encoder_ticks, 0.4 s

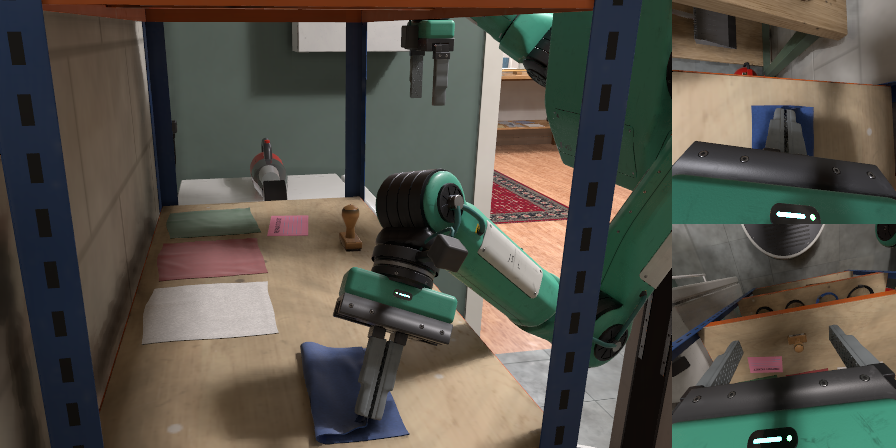R joints 129 29 -106 121 -58 78 -97, 418 -70 261, 0 0 -100, 0 100 0, 110. L joints 29 0 17 101 -29 -96 -125, 643 458 26, 36 47 -80, 93 -20 30, 2. Torso joints 706. Camera 767 940 367, -18 -94 -31, -98 18 0
3519,2380,836,3420,1385,2931,943,110,2382,2047,2236,3198,1720,953,625,2,706

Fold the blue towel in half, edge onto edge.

3519,2380,836,3420,1385,2931,943,110,2392,2050,2230,3184,1675,911,644,3,706
